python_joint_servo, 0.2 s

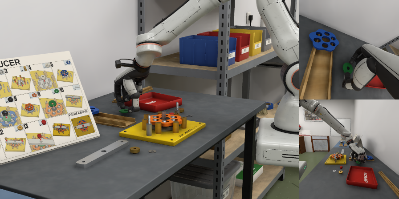R joints -5 21 108 -60 44 76, 669 -31 15, -2 1 -100, 70 -72 -2, 25, tips 23 34 155, 24 96 157, 9 64 89, -15 61 80, -31 59 72. Torso joints 450. Base. Camera 159 1693 501, 23 -94 -24, -97 -24 0
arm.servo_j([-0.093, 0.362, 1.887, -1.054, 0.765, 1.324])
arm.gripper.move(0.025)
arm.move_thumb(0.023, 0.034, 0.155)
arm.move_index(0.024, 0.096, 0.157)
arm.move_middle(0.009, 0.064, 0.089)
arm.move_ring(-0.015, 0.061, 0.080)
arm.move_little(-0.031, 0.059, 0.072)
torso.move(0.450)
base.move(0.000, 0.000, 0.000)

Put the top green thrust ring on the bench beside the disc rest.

arm.servo_j([-0.092, 0.388, 1.899, -1.106, 0.731, 1.403])
arm.gripper.move(0.010)
arm.move_thumb(0.024, 0.042, 0.152)
arm.move_index(0.025, 0.088, 0.154)
arm.move_ring(-0.015, 0.062, 0.080)
arm.move_little(-0.031, 0.059, 0.073)
